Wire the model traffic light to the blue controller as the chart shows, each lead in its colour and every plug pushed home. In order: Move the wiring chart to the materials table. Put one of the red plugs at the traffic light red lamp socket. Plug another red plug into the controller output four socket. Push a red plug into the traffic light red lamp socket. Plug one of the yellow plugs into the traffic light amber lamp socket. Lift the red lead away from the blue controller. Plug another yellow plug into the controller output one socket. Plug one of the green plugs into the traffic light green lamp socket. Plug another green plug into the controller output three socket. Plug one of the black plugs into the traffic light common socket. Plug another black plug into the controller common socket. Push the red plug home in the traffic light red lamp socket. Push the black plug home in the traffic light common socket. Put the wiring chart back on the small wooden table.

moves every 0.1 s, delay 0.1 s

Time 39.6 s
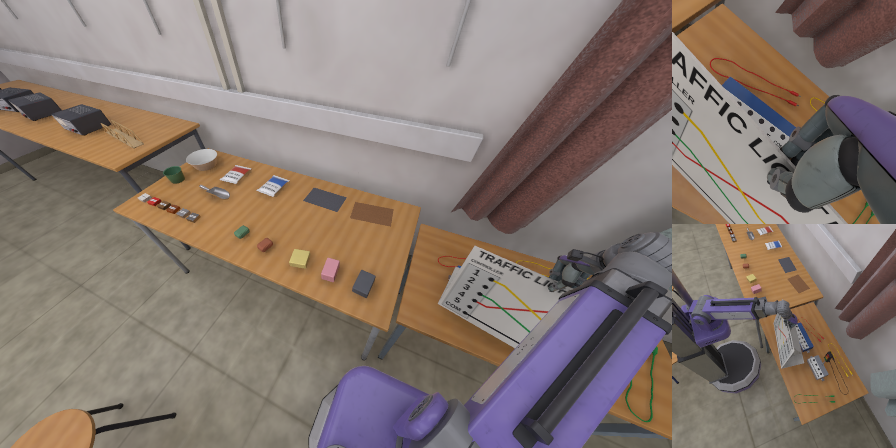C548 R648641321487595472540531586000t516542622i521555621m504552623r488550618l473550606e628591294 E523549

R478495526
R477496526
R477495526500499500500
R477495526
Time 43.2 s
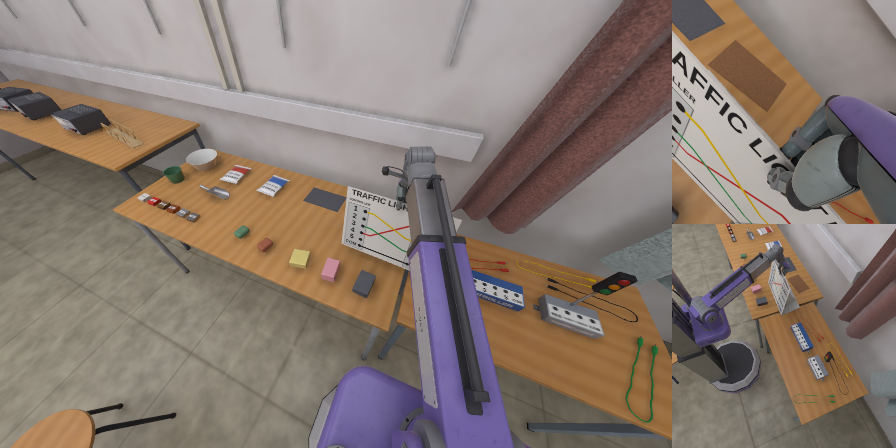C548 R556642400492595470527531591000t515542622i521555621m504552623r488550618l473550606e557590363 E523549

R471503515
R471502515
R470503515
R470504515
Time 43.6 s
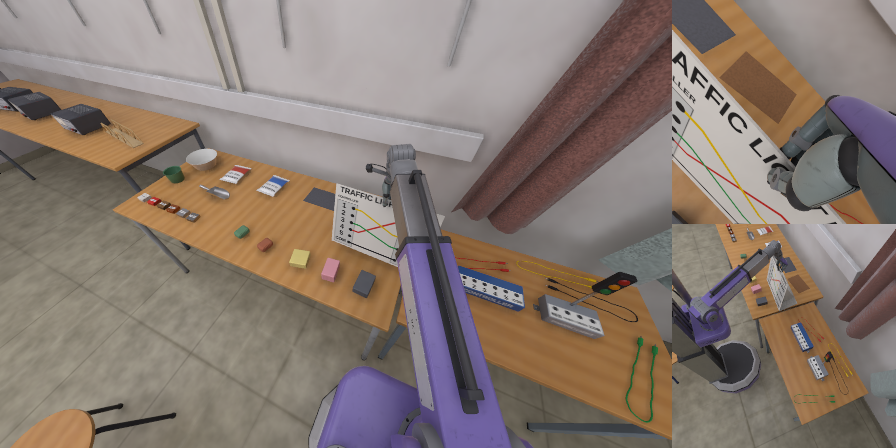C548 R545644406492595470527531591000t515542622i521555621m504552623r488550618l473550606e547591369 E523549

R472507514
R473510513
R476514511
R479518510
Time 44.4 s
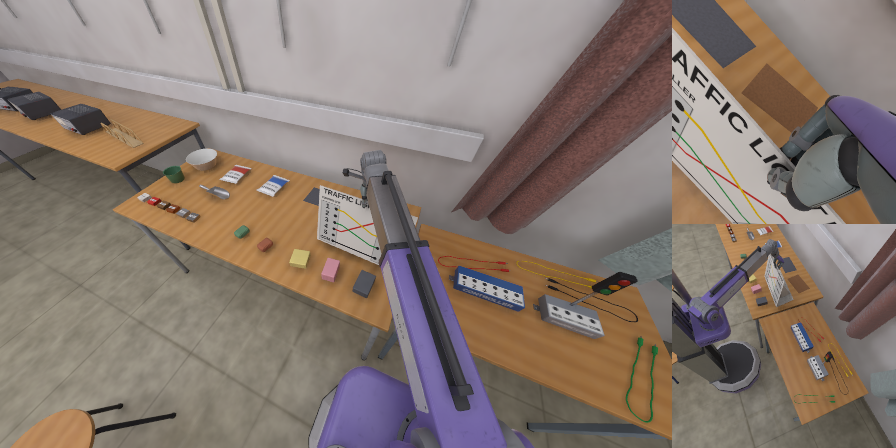C548 R529655414491595470527531591000t515542622i521555621m504552623r488550618l473550606e532600378 E523549

hold
hold
hold
hold
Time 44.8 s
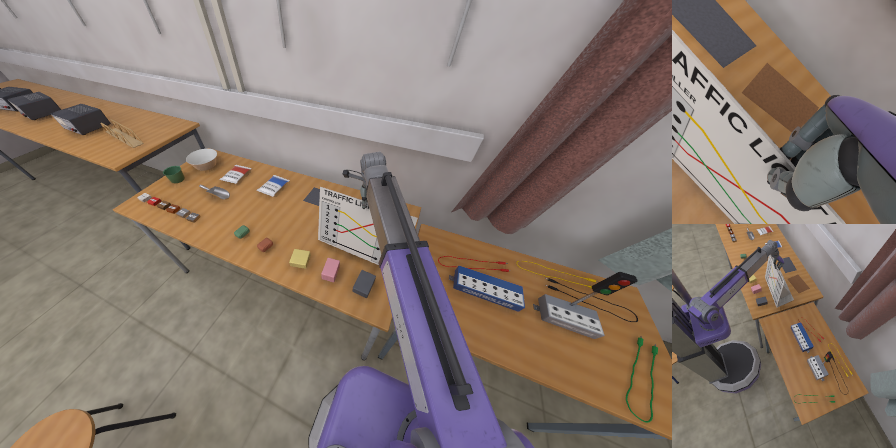C548 R529655414491595470527531591000t515542622i521555621m504552623r488550618l473550606e532601378 E523549

hold
R501497498
hold
R501497498
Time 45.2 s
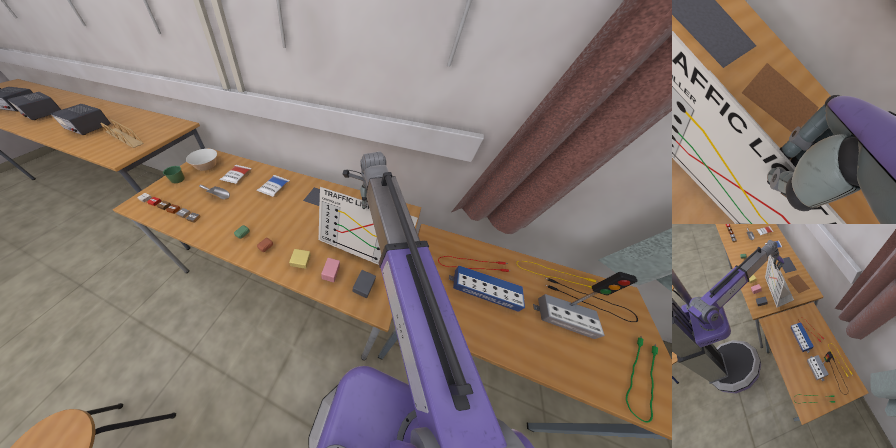C548 R529655414491595470527531591000t515542622i521555621m504552623r488550618l473550606e533601378 E523549

hold
hold
R501499499
R501500499501500501500
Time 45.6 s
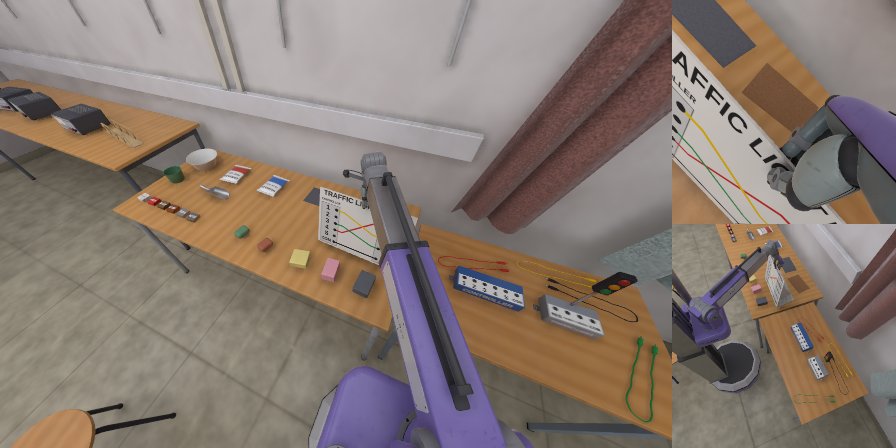C548 R529655414491595470527531591000t515542622i521555621m504552623r488550618l473550606e533601377 E523549

R501502499
R501503498501500502500
R501504499
R501505499501500502500
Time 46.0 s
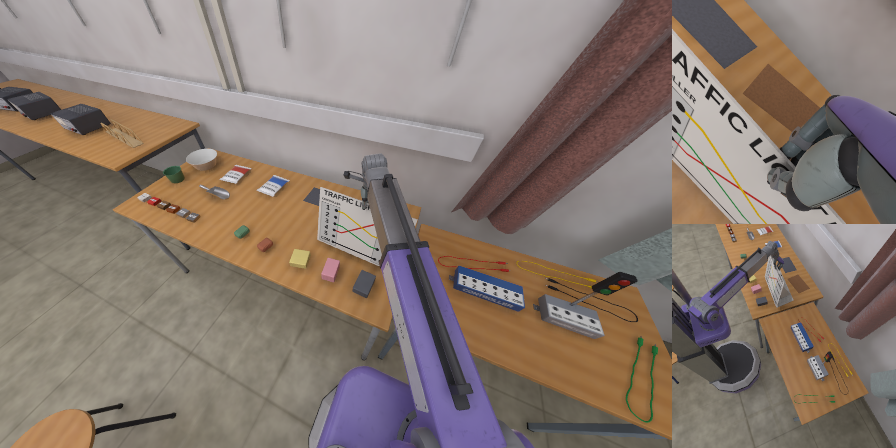C548 R529657414490595471526531592000t515542622i521555621m504552623r488550618l473550606e533602377 E523549

R500505499
R500504498501500502500
R501504499500500502500
R502503501
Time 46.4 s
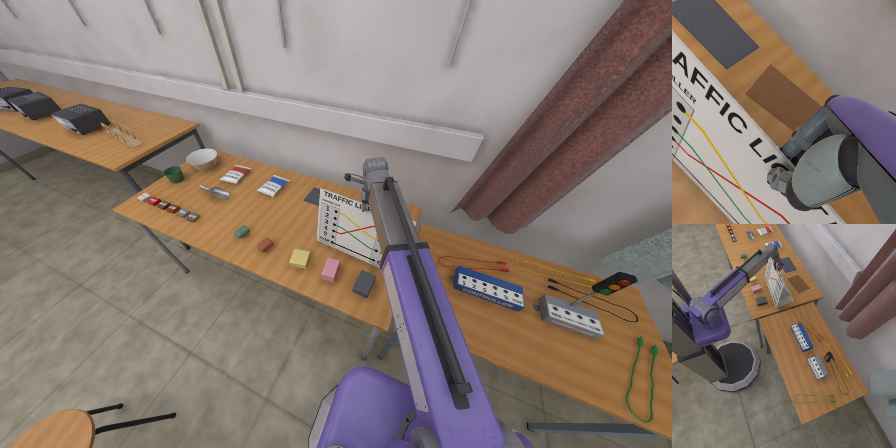C548 R529659414488595472525530592000t515542622i521555621m504552623r488550618l473550606e534605376 E523549

R503502503499500502500
R503502504498500502500
R500498499500500500500
R499499496
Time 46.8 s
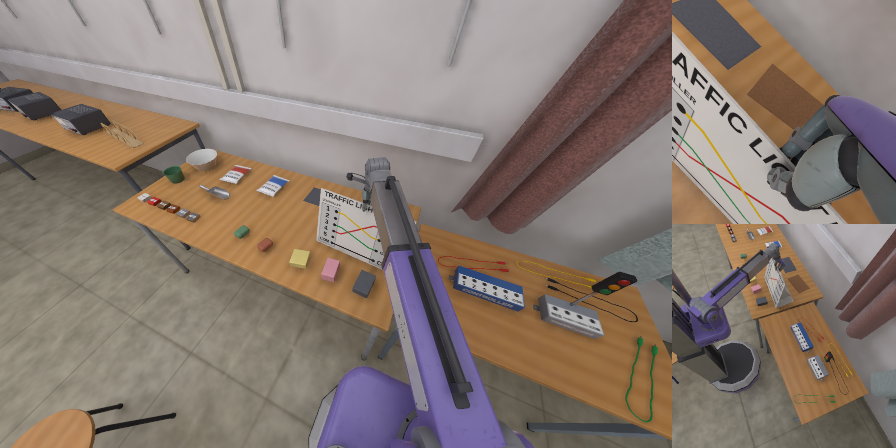C548 R530660416485594470525532591000t515542622i521555621m504552623r488550618l473550606e536606379 E523549

hold
hold
hold
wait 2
R501500500499500501500
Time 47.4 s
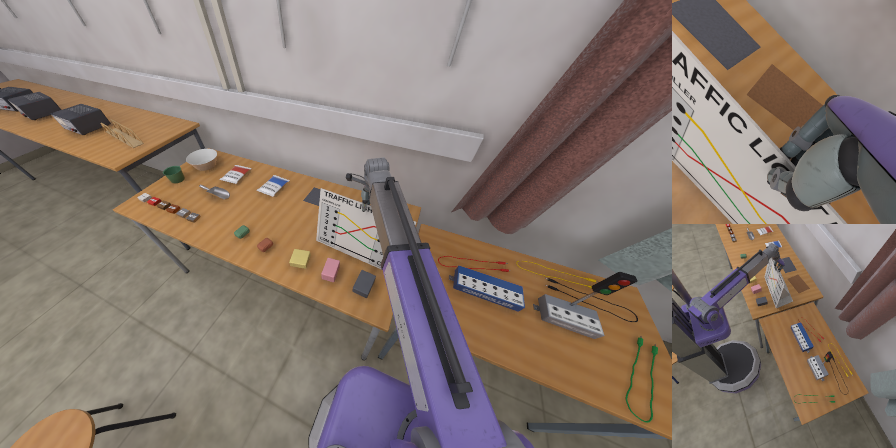C548 R529660415486595471525531592000t515542622i521555621m504552623r488550618l473550606e535605378 E523549

R502500502498500501500
R502500504498500501500
R503500504498500501500
R503500504498500501500
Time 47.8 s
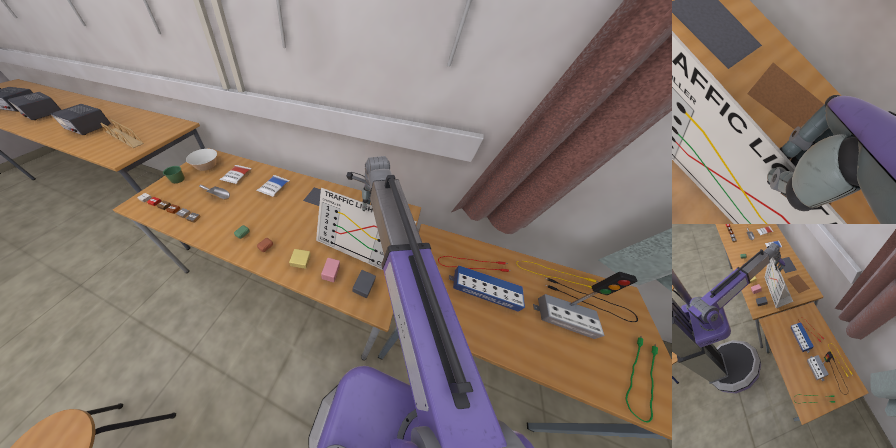C548 R529660416485594469525533591000t515542622i521555621m504552623r488550618l473550606e536605380 E523549

R503500505497500502500
R503501505
R504501505497500501500
R503500505497500501500
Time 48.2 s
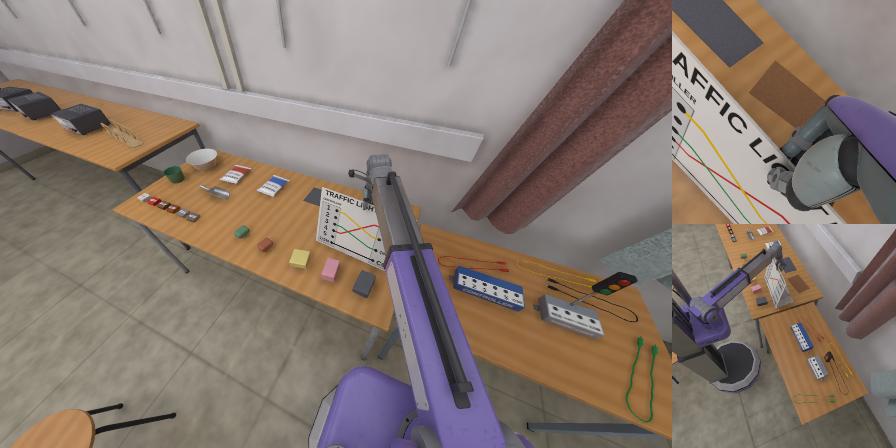C548 R530661418484593466524537590000t515542622i521555621m504552623r488550618l473550606e538606384 E523549

R503500505
R503500505498500501500
R503500505498500501500
R503500505497500501500
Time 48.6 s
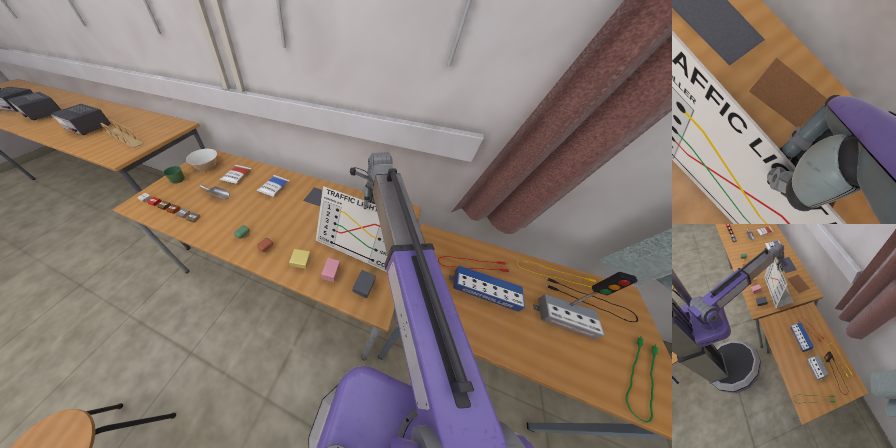C548 R531662421483591463523540588000t515542622i521555621m504552623r488550618l473550606e539606388 E523549

R503500505497500501500
R503501505498500501500
R504501505498501502500
R504501504498501502500
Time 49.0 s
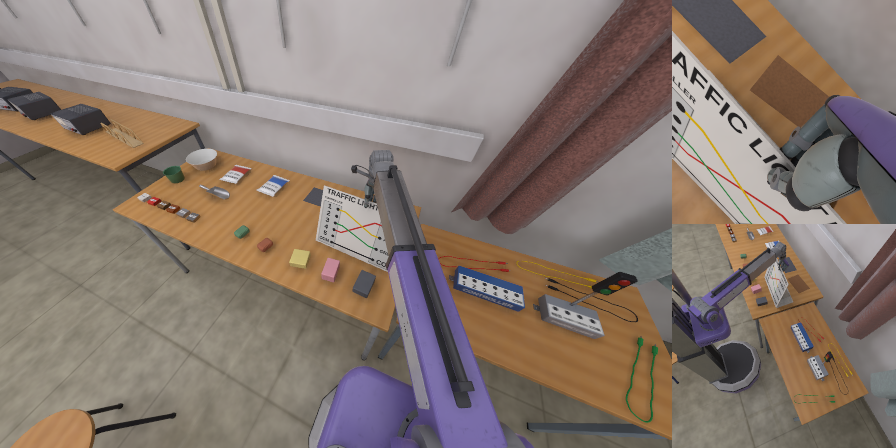C548 R532662423482590460523544587000t515542622i521555621m504552623r488550618l473550606e540607392 E523549

R503501504497500501500
R503501504497500501500
R503501505498500501500
R503501505498500501500
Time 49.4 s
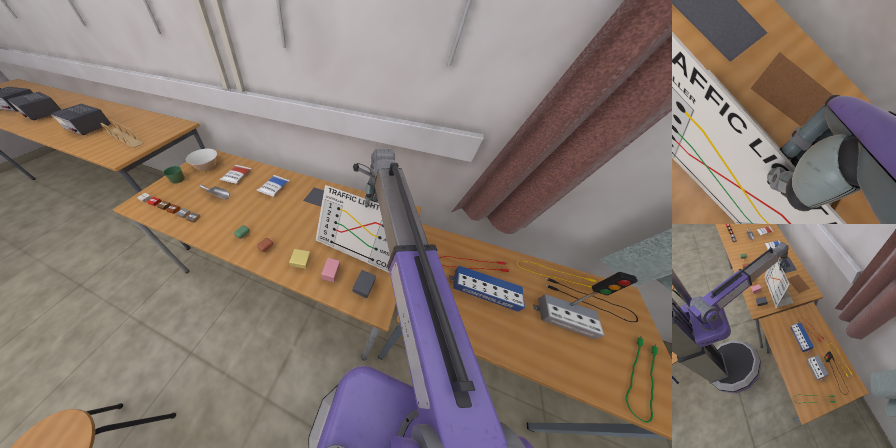C548 R533663425480588457522547585000t515542622i521555621m504552623r488550618l473550606e542607396 E523549

R503501505498500501500
R503501504497500501500
R503501504497500501500
R502501505498500501500
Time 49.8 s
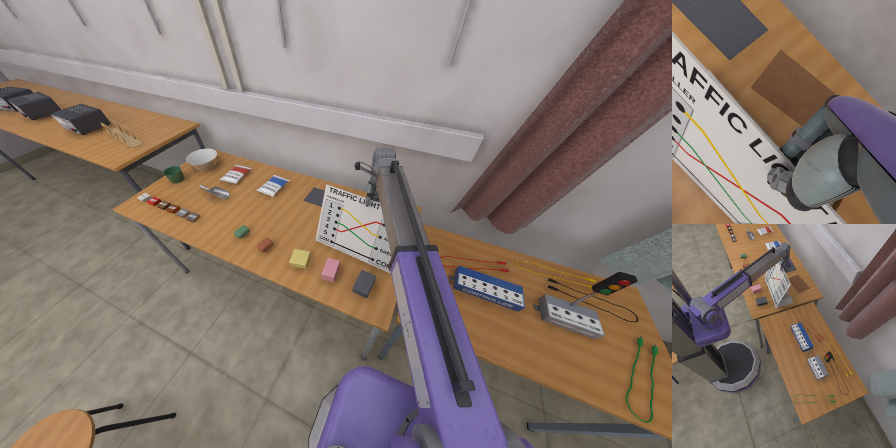C548 R534664427479586454522551584000t515542622i521555621m504552623r488550618l473550606e543608400 E523549

R503501505498500501500
R503501504498500501500i499485494
R503501504497500501500
R503501504
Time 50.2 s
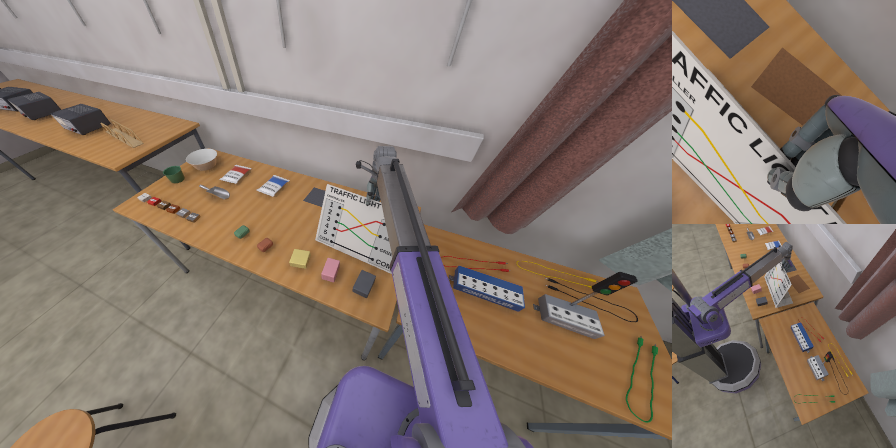C548 R535666429477584451521553582000t515542622i520555621m504552623r488550618l473550606e545609404 E523549

R503500504498500501500
R502500502
hold
R501498499
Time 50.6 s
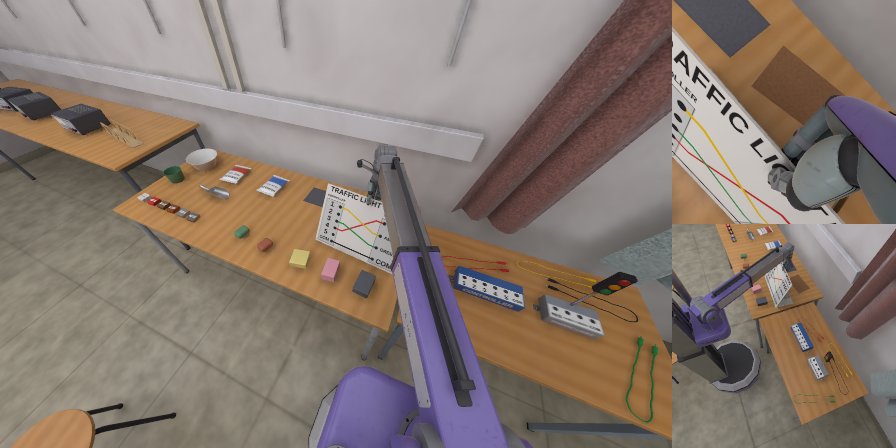C548 R536666431477583449520555581000t515542622i519555621m504552623r488550618l473550606e546610407 E523549

hold
Ri501484494
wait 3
R500499499
hold
R501500499
R501500500
R501501500
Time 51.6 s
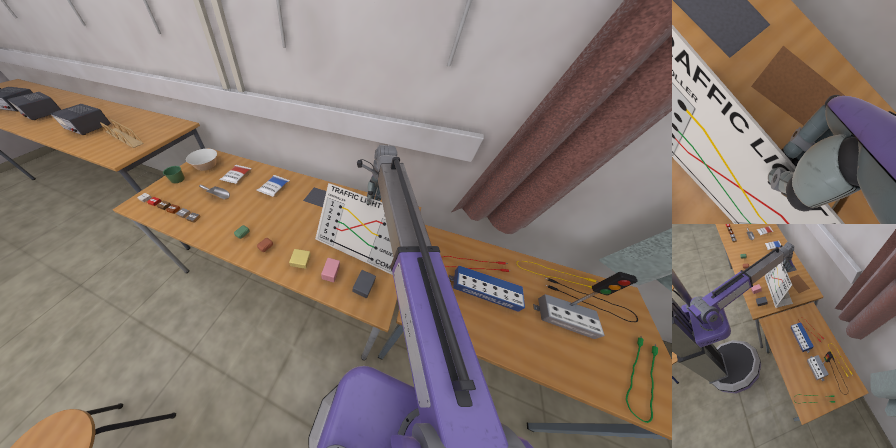C548 R536667431477583449520555581000t515542622i519555621m504552623r488550618l473550606e546610408 E523549

hold
R501501499
R501498499
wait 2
R500498498
hold
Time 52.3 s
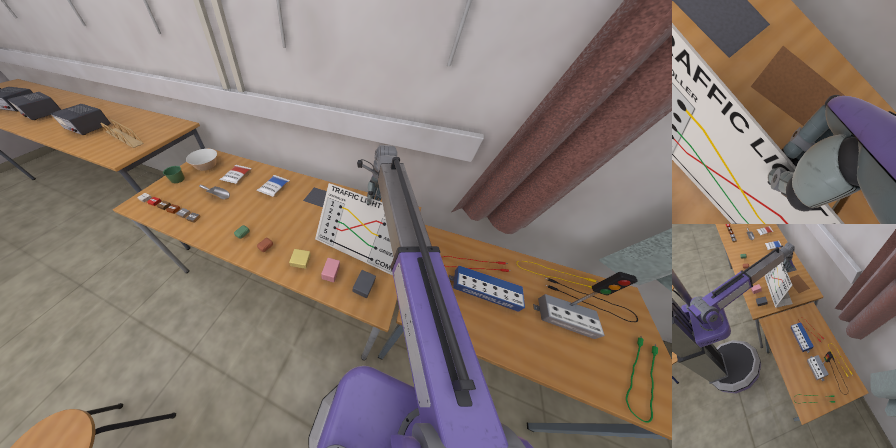C548 R536667431477583449520555581000t515542622i519555621m504552623r488550618l473550606e546611408 E523549

hold
R501499498t499520490i501489497m501490495r500499500
Rt500504498i500498499m500498499r500499500
Rt500499500i500501500m500501500r500501500
Rl500501500
Rt499500500i500501501m500501500r500502500l500502500
Rt500500499i500501500r500502500
Rt499497500i499504501m500504500r500505500l500504501
Rt500491499i500510501m500509499r500508500l499511501
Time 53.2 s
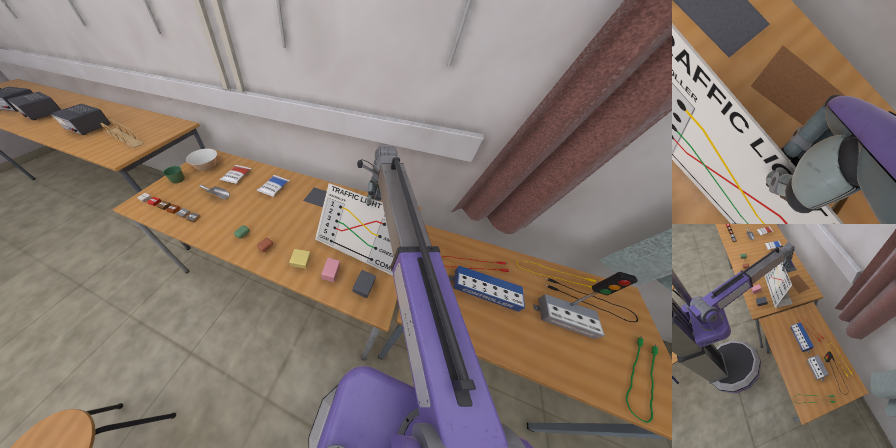C548 R536667431477583449520556581001t515540622i519557622m504554623r488551618l473552606e546611408 E523549

Rt500487499i501513501m500513499r500511501l499512501
Rt500488500i502513501m500512500r500514501l500512501
Rt500490500i502511500m500511500r500514501l500510500
Ri502506499l501508500
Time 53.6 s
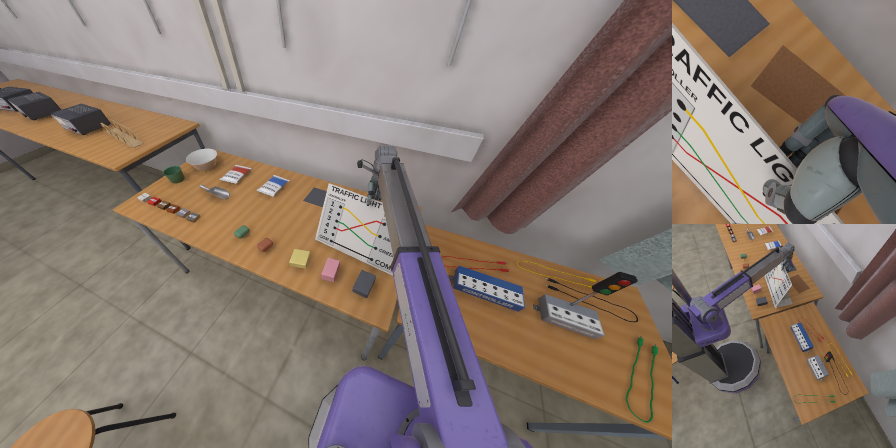C548 R536667431477583449520556581024t515529621i519570623m504566623r488563619l473564608e546611408 E523549

Ri501502499l500508500
Ri501499500m500501500
Ri500498500r500501500
Ri500497500
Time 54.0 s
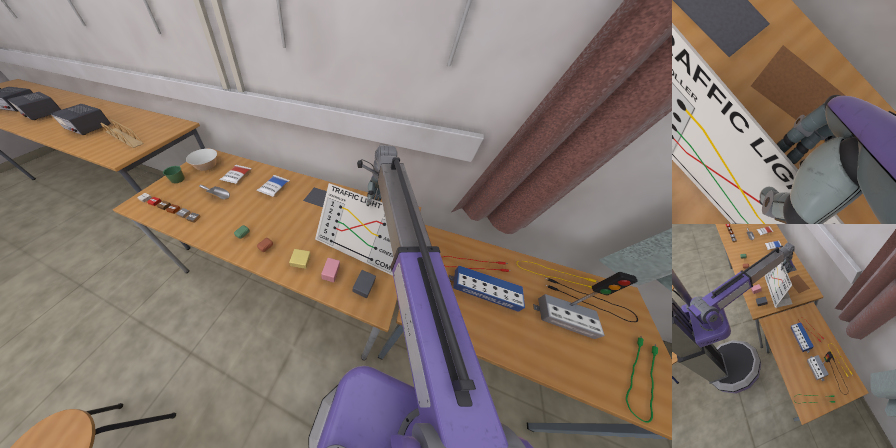C548 R536667431477583449520556581036t515523622i521575623m504573623r488572619l473573608e546611408 E523549

Ri500498500
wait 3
R502493502
R503485506
R505476512
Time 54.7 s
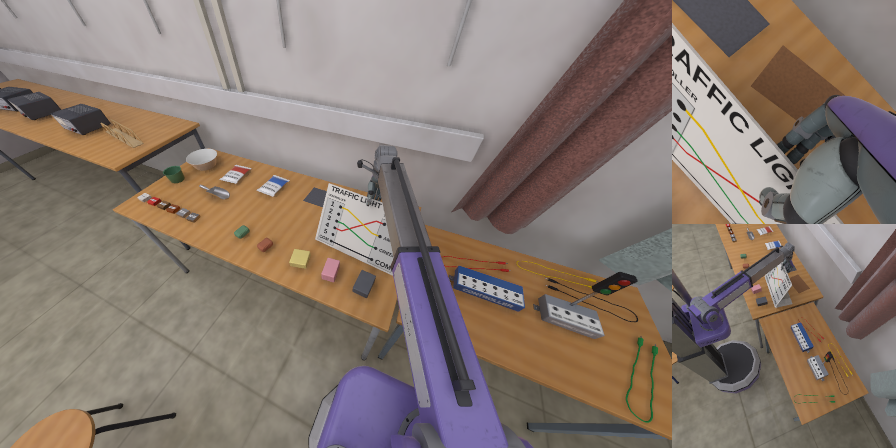C548 R536666431477583449520556581035t515523622i521572623m504573623r488573619l473574608e546610408 E523549

R507471514
R506475511
hold
R501495500
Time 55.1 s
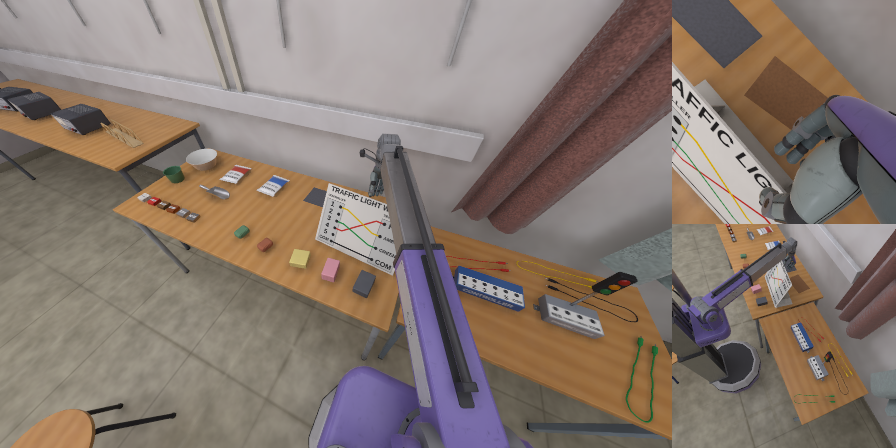C548 R538657436477583449520556581035t515523622i521572623m504573623r488573619l473574608e548602413 E523549

hold
hold
R500493497501502498500
R500487494503505496500
R499480489504507493500
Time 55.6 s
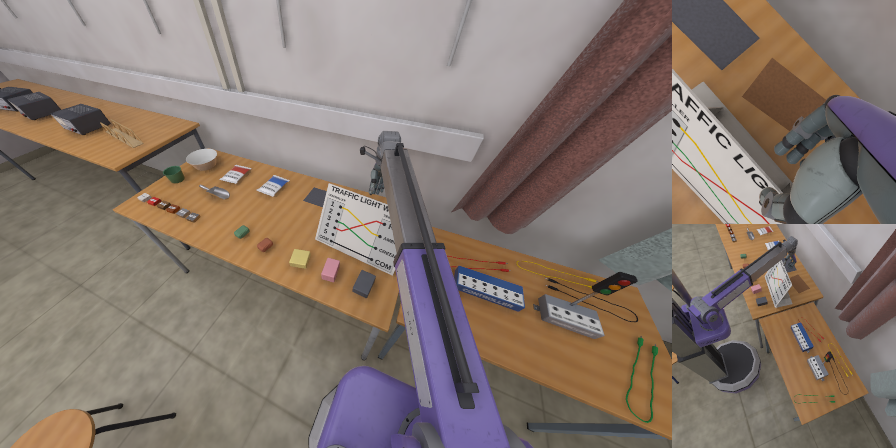C548 R538655436477583450522555581035t515523622i521572623m504573623r488573619l473574608e548601413 E523549

R499477483505508491500
R500477472507506492500
R502479461508503494500
R504483454508500496500
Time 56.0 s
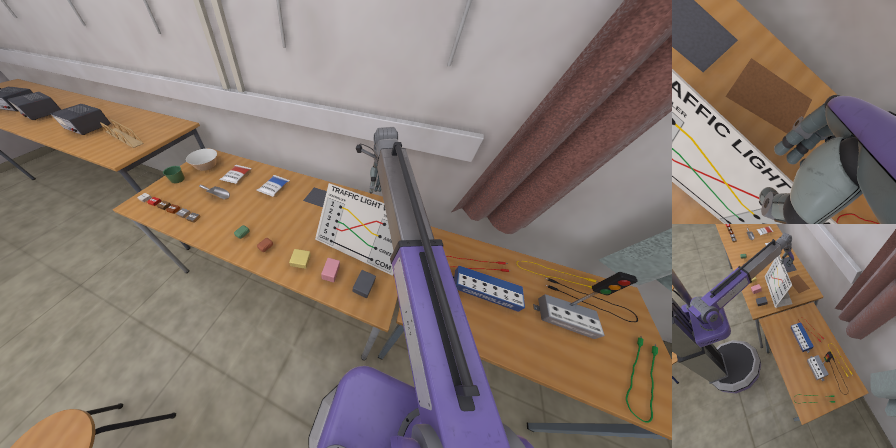C548 R538648429482589459535545582035t515523622i521572623m504573623r488573619l473574608e543594403 E523549

R506485453507498497500
R511491454506494498500
R516495455505491498500
R519498455505490498500
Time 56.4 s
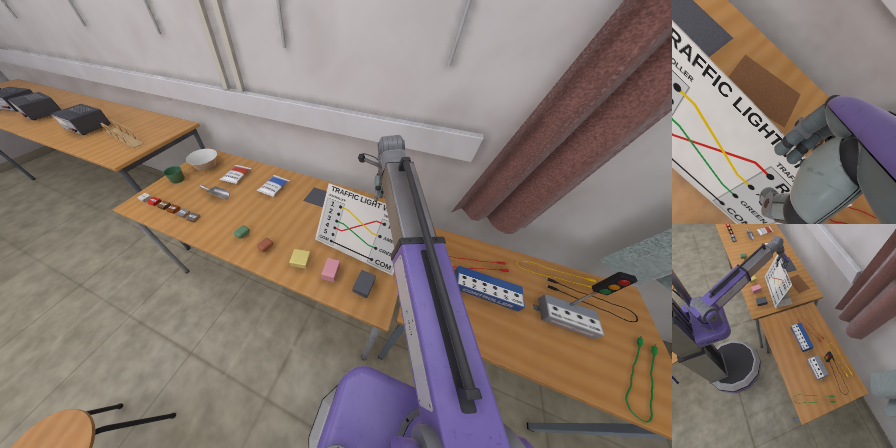C548 R541643412487594467533535588035t515523622i521572623m504573623r488573619l473574608e543591381 E523549

R519499456504490499500
R519499456504489499500
R519499457504489499500
R516498464503491499500
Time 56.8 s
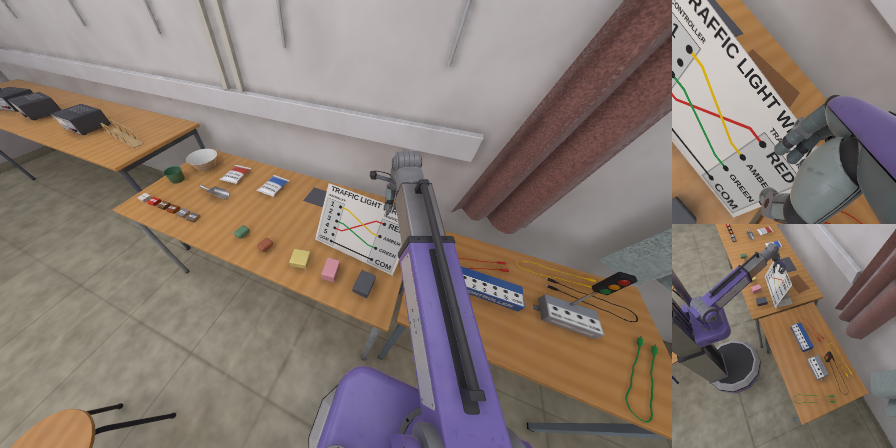C548 R549643396493596472520529594035t515523622i521572623m504573623r488573619l473574608e549592361 E523549

R513499473502494499500
R507499485
R503499493500499500500
R501499498
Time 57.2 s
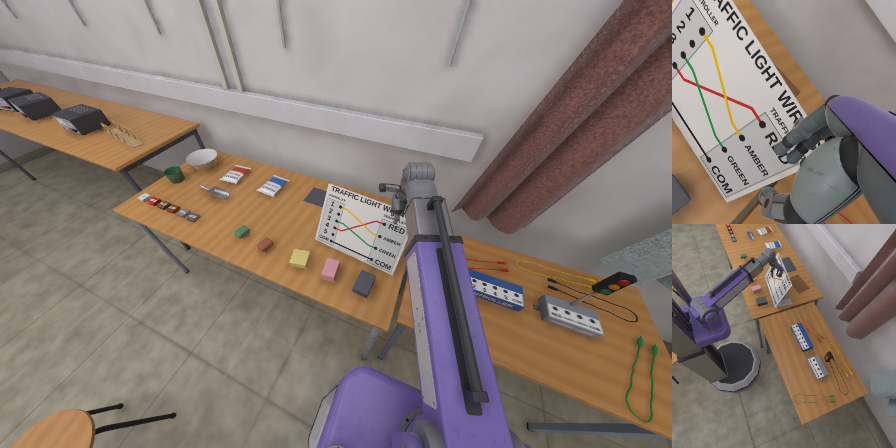C548 R553643387496597474514526596035t515523622i521572623m504573623r488573619l473574608e554593348 E523549

hold
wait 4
R501500499
hold
hold
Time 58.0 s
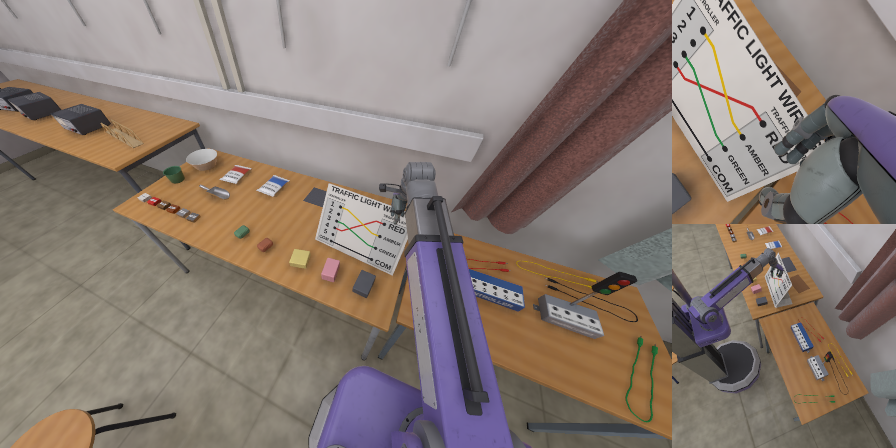C548 R553643387496596474513526596035t515523622i521572623m504573623r488573619l473574608e554593348 E523549

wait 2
Rt500496501i499505500m500497499r500499500
Rt500487502i498515499m500487495r500489496l501496500
Rt500476502i496525498m501475484r501476487l504479496
Rt501476500i496525495m502468468r502466472l507465482
Rt500479498m502479474r503470468l507466470
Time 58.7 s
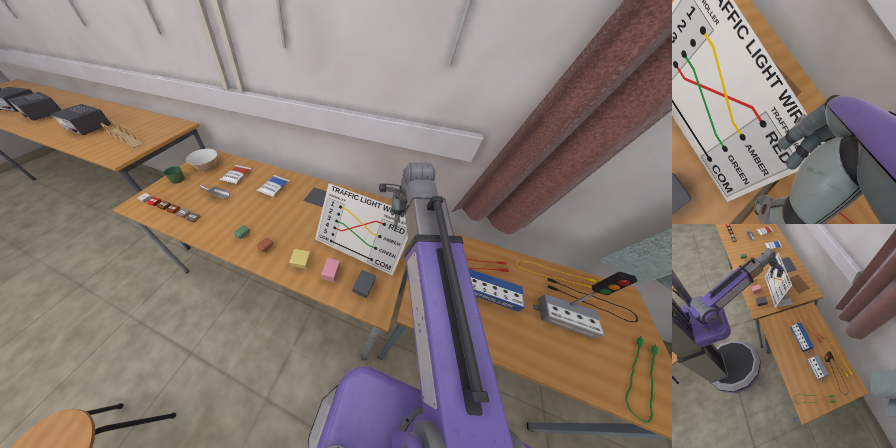C548 R553643387496596474513526596047t515511624i519586623m504560618r488562615l474568608e554593348 E523549

Ri498508497m501490482r502482473l504479471
Rm501496491l503492481
Rr501498494
Rr501499497
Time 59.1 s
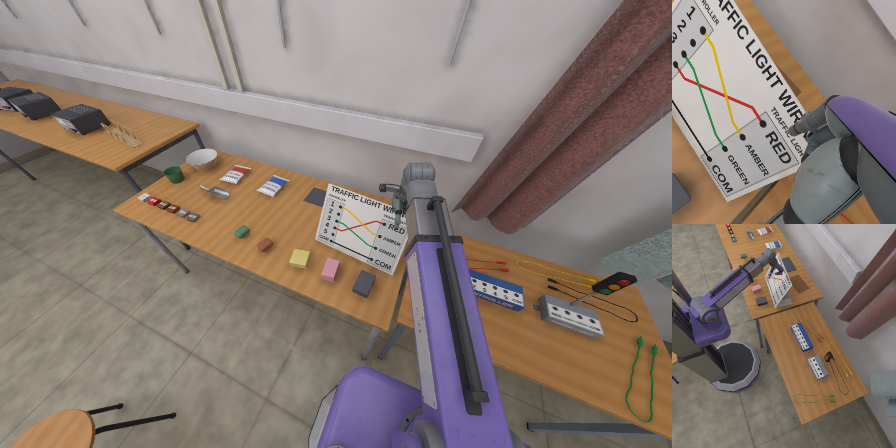C548 R553643387496596474513526596064t515491622i516603619m506538590r491532582l480534577e554593348 E523549

Rr500499497l502499497 B502496500
B505488500
R503499499r500500499 B509479500
Rl501500498 B512471500
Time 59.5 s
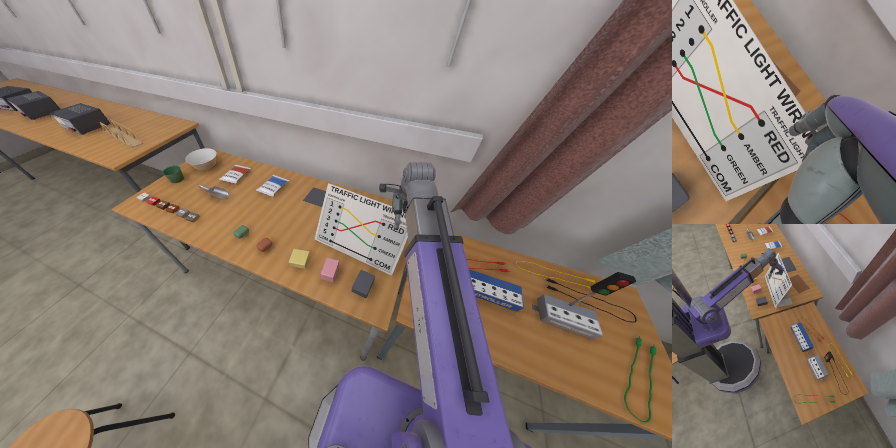C548 R554643387496596474514526596064t515491622i516603619m507536587r491531578l481532573e556593348 E523549

B516463500
B519457500
B522450500
B524444500
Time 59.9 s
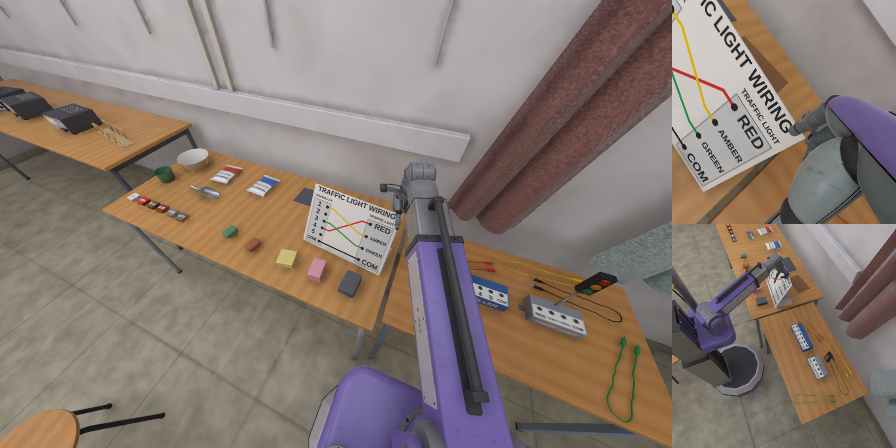C549 R557647386496596474513526596064t515491622i516603619m507536587r492532578l481532571e559597347 E523549

B526440500
B527436500
B528434500
B528434499
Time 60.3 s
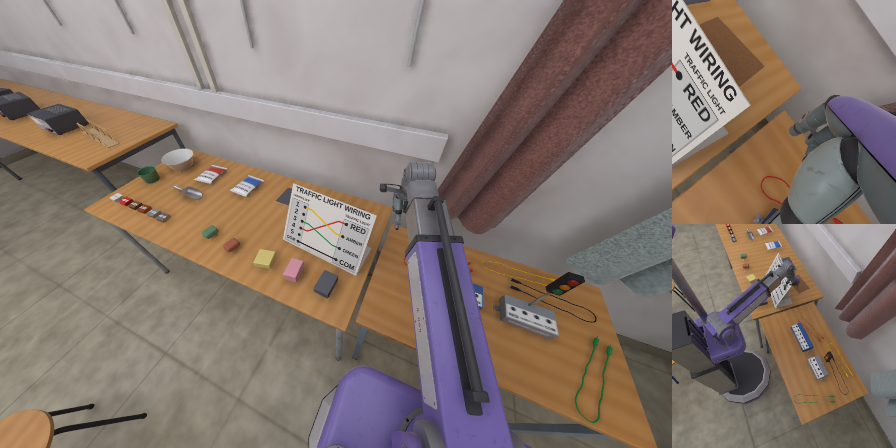C549 R560646384495596474516526595064t515491622i516603619m507536587r492532578l481532571e561595345 E523549

B528434499
B527436500
B527438500
B525442500
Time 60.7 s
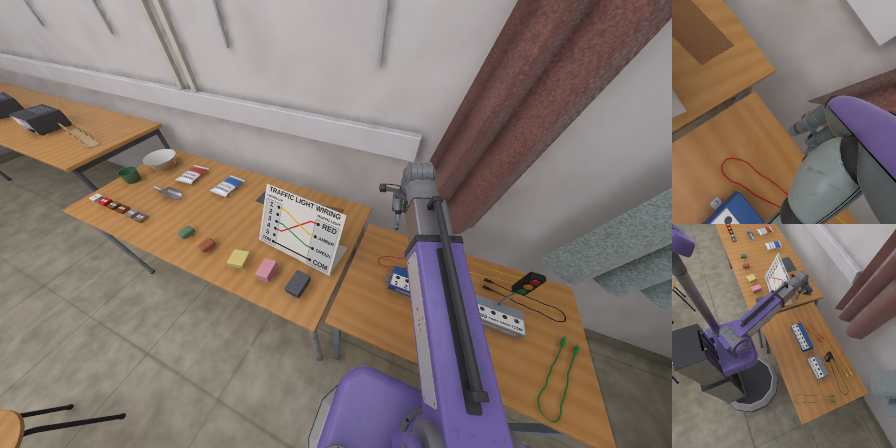C549 R559643383496596474514526595064t515491622i516603619m507536587r492532578l481532571e560593344 E523549

B523448500
B520454500
B517460500
B513468500
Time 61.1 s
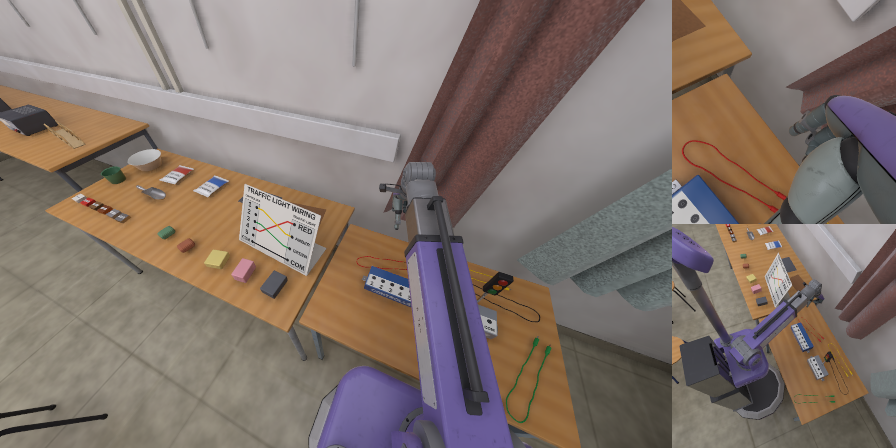C549 R554648385496596474513526596064t515491622i516603619m507536587r492532578l481532571e555597347 E523549

B510476500
B507484500
hold
hold
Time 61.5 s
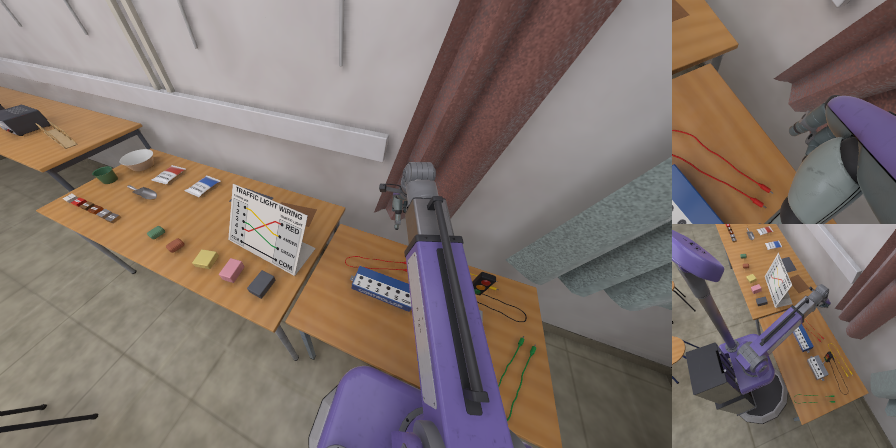C549 R554647384495596474514526595064t515491622i516603619m507536587r492532578l481532571e554596345 E523549

hold
hold
hold
R504503500500497499500t500503500i500499500
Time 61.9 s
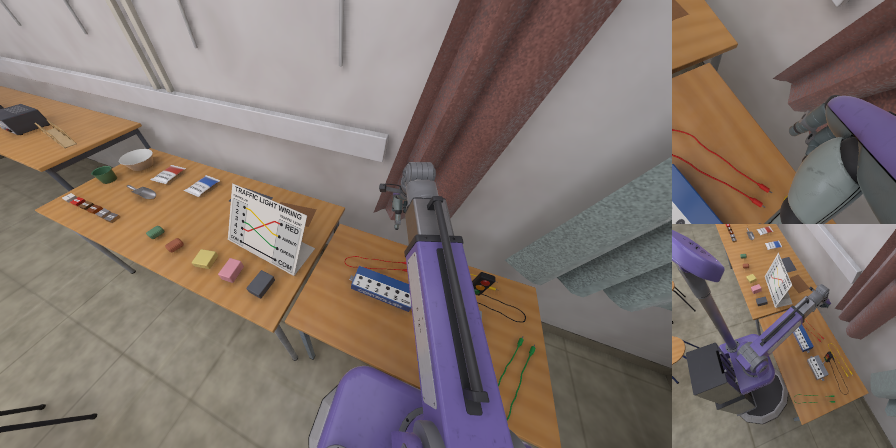C549 R553647384496596474514526595064t515491622i516603619m507536587r492532578l481532571e554596345 E523549

R506508501500493497500t501506500i500496501
R510514502501488494500t501509500i500493502
R512518502501484493500t500510500i499491502
R514520502501482492500t500511500i500493502
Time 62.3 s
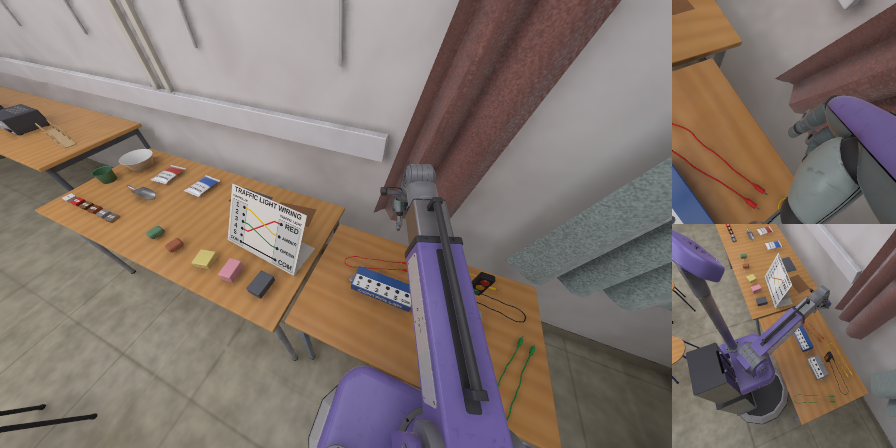C549 R555650385501597474507526596057t515496622i516600620m507536587r492532578l481532571e555598346 E523549

R514520503500482492500t500511500i500495501
R514519502500482491500t500511500i500495501
R514520501500482491500t500509500i500494501
R513520500500482491500t500507500i500493501
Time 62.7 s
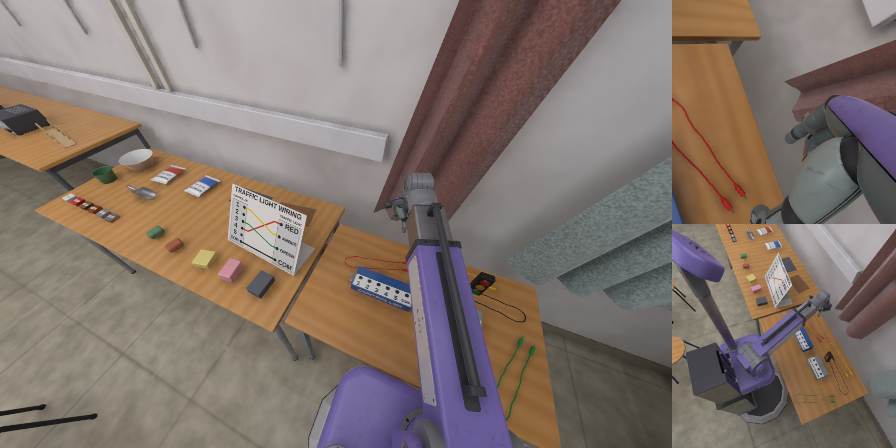C549 R561658386518595476487526596040t515509622i515592621m507536587r492532578l481532571e557605347 E523549

R512520500499482492500i500492501
R511518499498482492500t500503500i500490501
R510518498497482492500t500503500i500489500
R509518496497482492500t500504500i500488500
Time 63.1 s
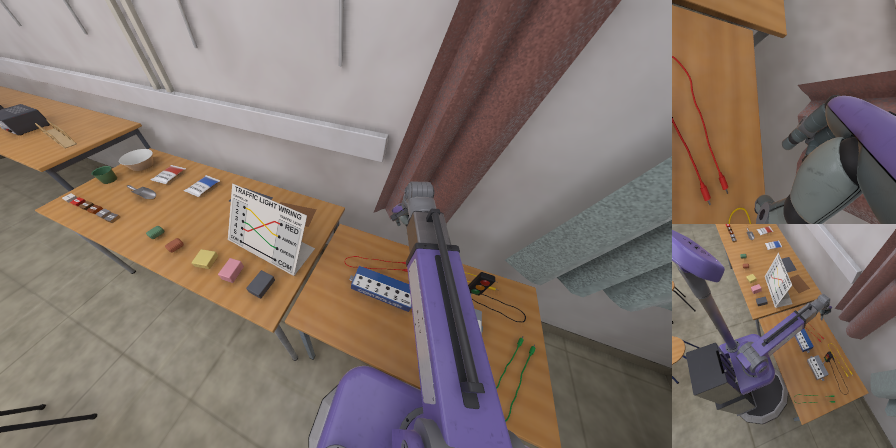C549 R566666387534592481467530589028t515516622i515582623m507536587r492532578l481532571e559612347 E523549

R508518496496482492500t500505500i500489500
R507517495496482492500t500506500i500497500
R506517495495483493500t500506500i500497500
R506517494495483493500t499500500i500497500
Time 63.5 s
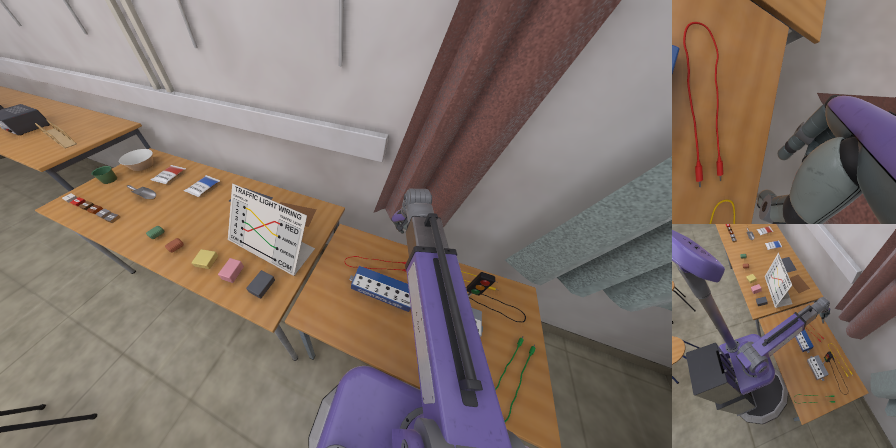C549 R570673386548587487450539577017t515521622i515570623m507536587r492532578l481532571e560618348 E523549

R506516494495483493500t500506498i501487498m500499498r500499498l501500498
R507516493495482493500t500501500i500499500m499500500r499500500l501500500
R507516494494482493500i500501500
R507516494494482493500t501509498i501494499m500500499r500500498l501500499
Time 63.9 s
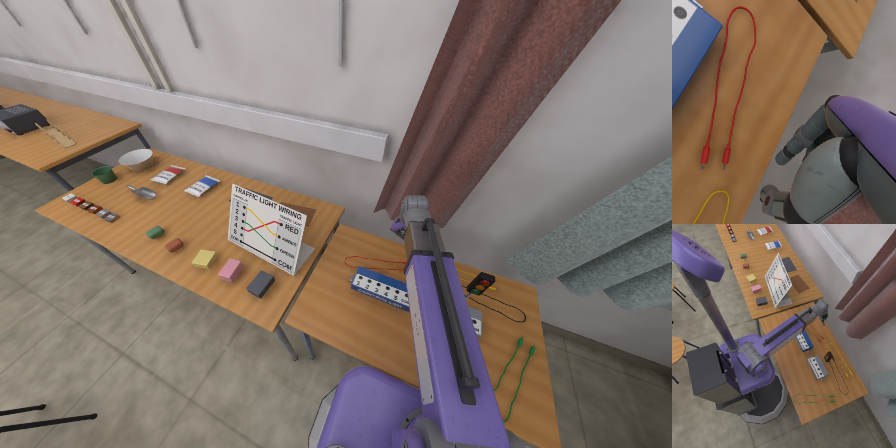C549 R572679384558581494438549561008t515526621i516562622m506536586r492531577l482532570e560623348 E523549

R506516495494482493500t500500501i500503500m500500501r501500500l501500500
R506514495494482493500t500503500i500499500m501500500r500500499
R507514495494483493500t499497501i499507501m500500501r500500501
R507514495494483494500
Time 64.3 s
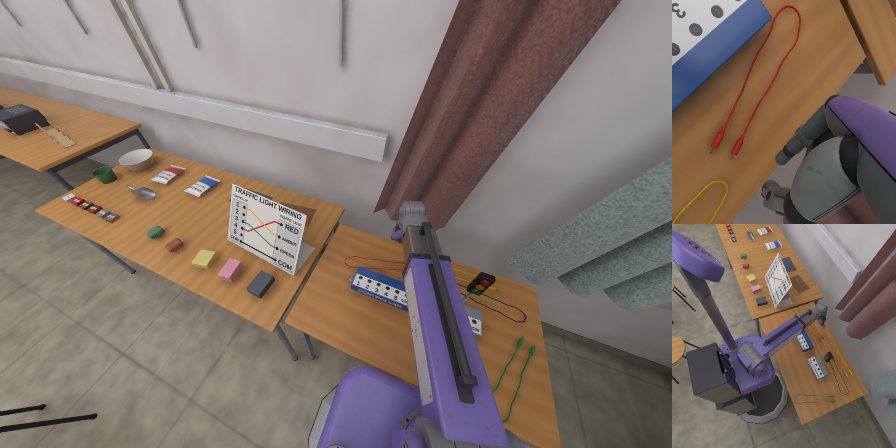C549 R575686383566575502431560541007t515528622i516565622m506536587r492531578l482532570e560628348 E523549

R507514496494482494500
R506513496494482494500
R506513496494482494500
R505512496494483494500
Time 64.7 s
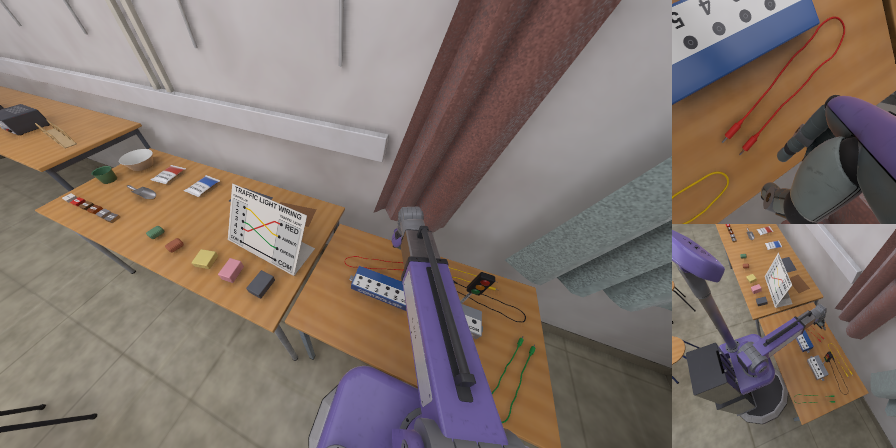C549 R577691382571570513429568518010t515527622i515568623m506536587r492531578l482532570e560634349 E523549

R506512496493483494500
R506512497493482494500
R506512497493482494500
R505511497493482495500
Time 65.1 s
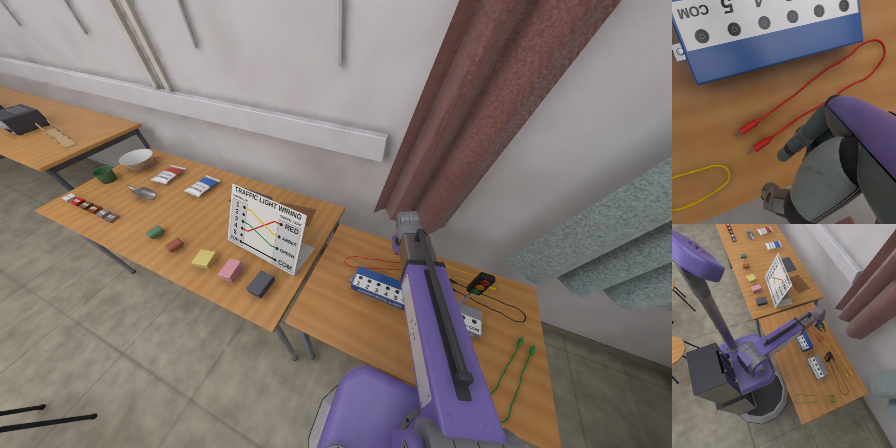C549 R580696381572565524434575495010t515527622i515568623m506536587r492531578l482532570e559638349 E523549

R505510497493483495500
R504509498492483495500
R503509498491484495500
R502509498489484495500
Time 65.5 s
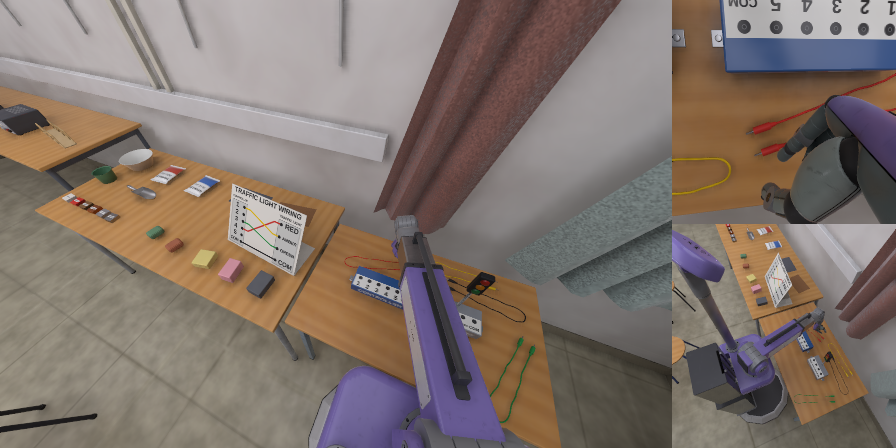C549 R581700381569563535443577473010t515527622i515568623m506536587r492531578l482532570e559642349 E523549

R502508498488485496500
R502507497487485496500
R502507497487486497500
R501507497486487497500
